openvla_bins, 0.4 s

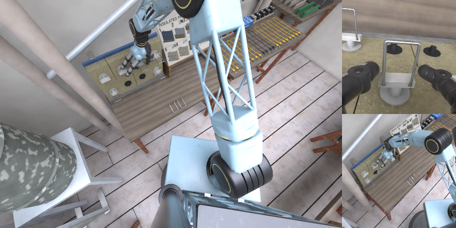R -190 -325 933, -16 32 93, -80 51 -31, 55, tips 0 -40 176, 30 123 158, 0 38 178, -30 123 158. Base. Camera 1015, 0 -42 -91

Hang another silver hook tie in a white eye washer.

146 144 103 130 126 129 88 128 130 128 128 129 128 128 127 128 128 129 128 128 128 128
